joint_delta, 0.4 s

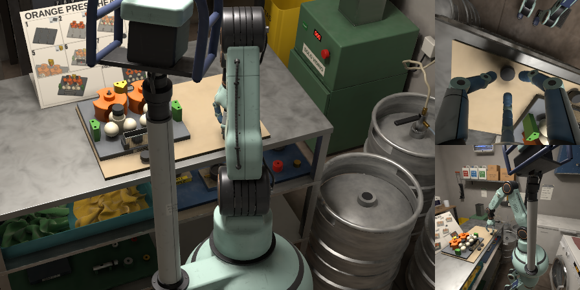R joints 21 14 120 5 39 -105, 365 -143 71, 0 1 -100, 17 99 0, 45, tips 0 -30 146, 27 15 146, -26 16 146. Torso joints 279. Base. Camera -1016 544 1444, 66 -31 -69, -39 -92 4

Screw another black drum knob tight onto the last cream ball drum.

R498520511503469499501t500500500i500500500m499501500
